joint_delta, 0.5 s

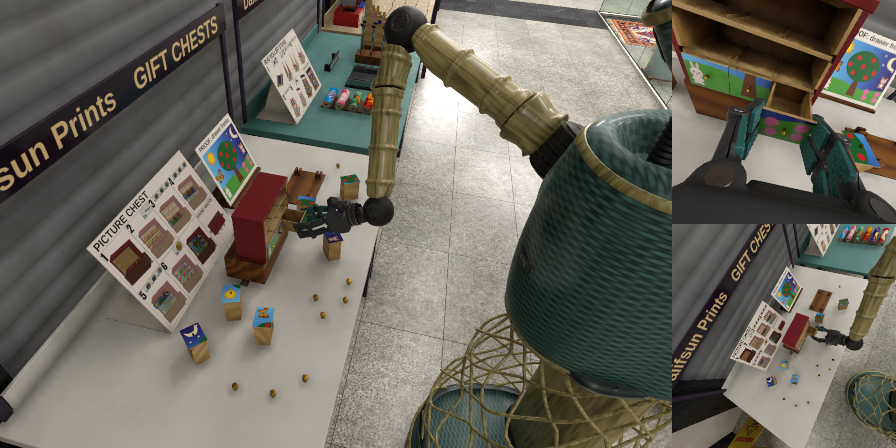R joints 117 44 16 132 -3 76 141, 672 -348 110, 88 -21 -42, -22 -97 1, 58. Torso joints 707. Base. Camera 621 647 987, -3 -75 -66, -100 0 5

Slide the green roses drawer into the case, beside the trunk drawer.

R500499504485504486498491 B500500500
